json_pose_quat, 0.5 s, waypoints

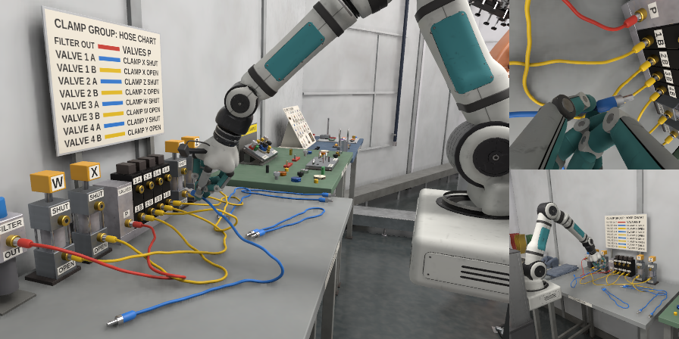R 642 50 139, 46 -4 -89, 19 -97 14, 14, tips 0 -10 148, -20 6 93, 15 21 146, -6 6 147, 12 4 125. Base. Camera 159 806 393, 40 -89 -22, -91 -41 1
{"arm": {"position": [0.642, 0.050, 0.139], "rotation": [0.046, 0.965, 0.110, 0.232], "gripper": 0.014, "thumb": [0.000, -0.010, 0.148], "index": [-0.020, 0.006, 0.093], "middle": [0.015, 0.021, 0.146], "ring": [-0.006, 0.006, 0.147], "little": [0.012, 0.004, 0.125]}, "base": [0.000, 0.000, 0.000]}

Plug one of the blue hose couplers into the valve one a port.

{"arm": {"position": [0.713, 0.045, 0.135], "rotation": [0.008, 0.944, 0.260, 0.204], "gripper": 0.000, "thumb": [0.000, -0.007, 0.146], "ring": [-0.006, 0.002, 0.145], "little": [0.012, 0.004, 0.124]}}
